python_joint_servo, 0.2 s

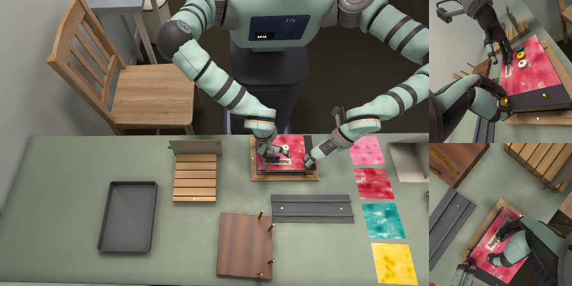R joints 126 44 -117 97 135 -46 173, 549 1 92, 17 80 -57, -12 -56 -82, 35, tips 12 15 104, 20 63 105, 5 63 105. L joints 90 63 -76 104 102 -54 18, 553 101 74, -1 2 -100, -53 85 2, 26, tips 12 -20 104, 20 -58 105, 5 -58 105. Torso joints 151. Base. Camera 892 -163 883, -45 -6 -89, -2 100 -5
right.servo_j([2.203, 0.772, -2.036, 1.691, 2.361, -0.808, 3.017])
right.gripper.move(0.035)
right.move_thumb(0.012, 0.015, 0.104)
right.move_index(0.020, 0.063, 0.105)
right.move_middle(0.005, 0.063, 0.105)
left.servo_j([1.574, 1.100, -1.318, 1.816, 1.780, -0.940, 0.311])
left.gripper.move(0.026)
left.move_thumb(0.012, -0.020, 0.104)
left.move_index(0.020, -0.058, 0.105)
left.move_middle(0.005, -0.058, 0.105)
torso.move(0.151)
base.move(0.000, 0.000, 0.000)

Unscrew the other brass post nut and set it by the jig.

right.servo_j([2.195, 0.772, -2.036, 1.691, 2.353, -0.796, 3.013])
right.gripper.move(0.040)
right.move_middle(0.005, 0.074, 0.106)
left.servo_j([1.508, 1.007, -1.194, 1.592, 2.249, -1.169, -0.391])
left.gripper.move(0.025)
left.move_thumb(0.012, -0.021, 0.104)
left.move_index(0.020, -0.059, 0.105)
left.move_middle(0.005, -0.057, 0.105)
